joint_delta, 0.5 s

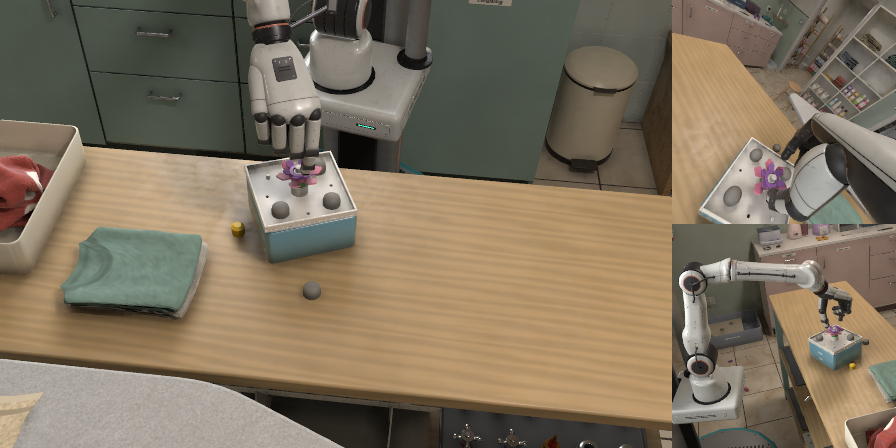R joints -2 3 98 10 59 -60, 623 111 182, 0 0 -100, 82 58 0, 34, tips 21 28 176, 22 105 178, 9 62 105, -14 57 94, -31 55 84. Torso joints 397. Camera 1607 499 1087, -66 -22 -72, -32 95 1

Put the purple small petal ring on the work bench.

R498505543531447495489t500507500i499490500m500499500r500500500l500500500
